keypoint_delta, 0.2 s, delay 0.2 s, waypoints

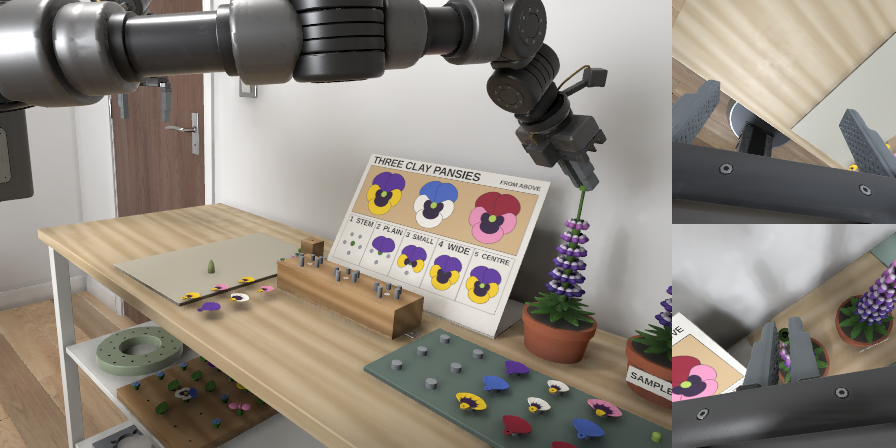R 391 106 737, 68 68 28, 38 0 -92, 11. L -481 83 1257, 0 100 0, 97 0 -26, 110. Base. Camera 399, 2 26 97, 100 -6 0

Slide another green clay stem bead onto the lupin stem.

R498538499502500498498500506 L500500500 B500500500
